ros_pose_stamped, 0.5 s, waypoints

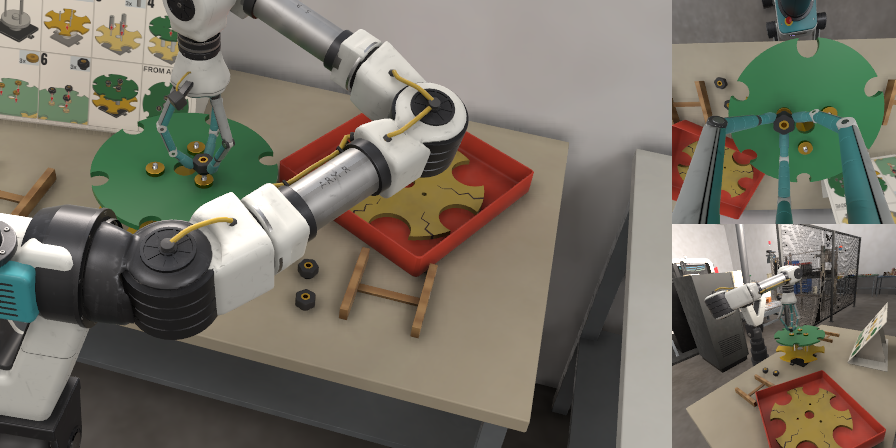R 449 -134 215, 0 0 -100, 62 78 0, 25, tips 0 -19 198, 17 10 198, -16 10 198. Base. Camera -632 -438 1140, 73 6 -68, 14 -99 7
pose: {position: {x: 0.4486, y: -0.1344, z: 0.2149}, orientation: {x: -0.329, y: -0.944, z: -0.001, w: 0.003}}
gripper: {position: 0.0255}
thumb: {thumb_x: 0.0000, thumb_y: -0.0193, thumb_z: 0.1982}
index: {index_x: 0.0167, index_y: 0.0099, index_z: 0.1981}
middle: {middle_x: -0.0160, middle_y: 0.0096, middle_z: 0.1983}
base: {forward: 0.0000, left: 0.0000, turn_left: 0.000}

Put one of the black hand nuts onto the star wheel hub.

pose: {position: {x: 0.4490, y: -0.1346, z: 0.2055}, orientation: {x: -0.325, y: -0.946, z: -0.001, w: 0.002}}
gripper: {position: 0.0105}
thumb: {thumb_x: 0.0000, thumb_y: -0.0038, thumb_z: 0.1931}
index: {index_x: -0.0054, index_y: -0.0032, index_z: 0.1895}
middle: {middle_x: 0.0064, middle_y: -0.0029, middle_z: 0.1894}
base: {forward: 0.0001, left: 0.0000, turn_left: 0.000}
